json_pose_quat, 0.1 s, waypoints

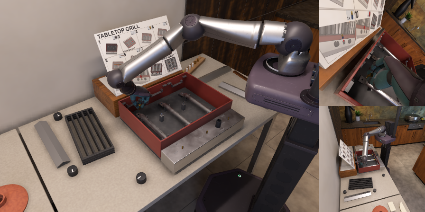R 590 177 95, 0 0 -100, -28 -96 0, 3, tips 14 38 123, 24 56 124, 6 55 125, -10 43 56, -22 42 51. Base. Camera 57 907 833, 39 -67 -64, -86 -51 1
{"arm": {"position": [0.590, 0.177, 0.095], "rotation": [0.000, 0.990, -0.142, 0.000], "gripper": 0.003, "thumb": [0.014, 0.038, 0.123], "index": [0.024, 0.056, 0.124], "middle": [0.006, 0.055, 0.125], "ring": [-0.010, 0.043, 0.056], "little": [-0.022, 0.042, 0.051]}, "base": [0.000, 0.000, 0.000]}

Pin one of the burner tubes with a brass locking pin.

{"arm": {"position": [0.593, 0.180, 0.084], "gripper": 0.000, "thumb": [0.016, 0.053, 0.117], "index": [0.022, 0.047, 0.121], "middle": [0.006, 0.046, 0.120]}}
